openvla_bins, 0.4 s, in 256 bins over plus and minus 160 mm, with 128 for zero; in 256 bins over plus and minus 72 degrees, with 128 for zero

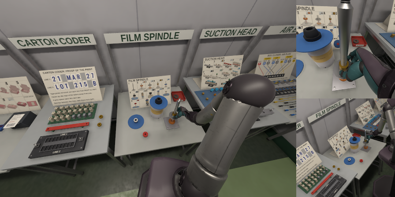R 217 129 805, -53 46 71, 26 -71 65, 20, tips 16 22 124, 15 69 126, 7 45 63, -10 43 56, -22 42 51. Base. Head 13 48. Camera 827, 0 -67 -74

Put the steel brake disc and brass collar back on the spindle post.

128 162 165 128 128 128 13 128 128 128 128 128 128 128 128 128 128 128 128 128 128 128 128 128 128 128 128
